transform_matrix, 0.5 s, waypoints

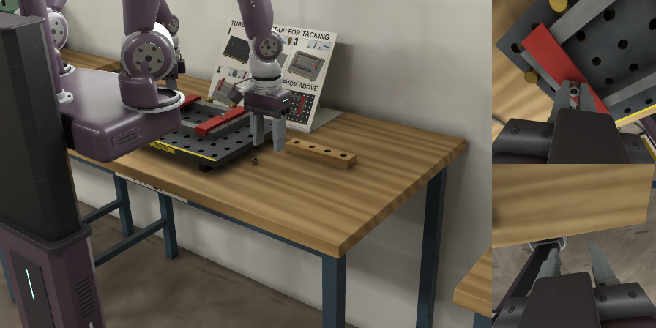R 240 -346 1032, -1 1 -100, 0 -100 -1, 48. L 468 198 960, 0 0 -100, -73 -68 0, 16. Base. Camera -758 -1143 1603, 68 59 -44, 63 -77 -5
right matrix: 1.000 -0.004 -0.008 0.240 -0.004 -1.000 0.008 -0.346 -0.008 -0.008 -1.000 1.032; gripper: 0.048
left matrix: 0.684 -0.729 -0.002 0.468 -0.729 -0.684 0.001 0.198 -0.002 0.001 -1.000 0.960; gripper: 0.016
base: 0.000 0.000 0.000

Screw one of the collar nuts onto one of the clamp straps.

right matrix: 1.000 -0.004 -0.009 0.240 -0.004 -1.000 0.008 -0.346 -0.009 -0.008 -1.000 1.032
left matrix: -0.300 -0.954 0.000 0.469 -0.954 0.300 0.003 0.197 -0.003 0.001 -1.000 0.957; gripper: 0.000
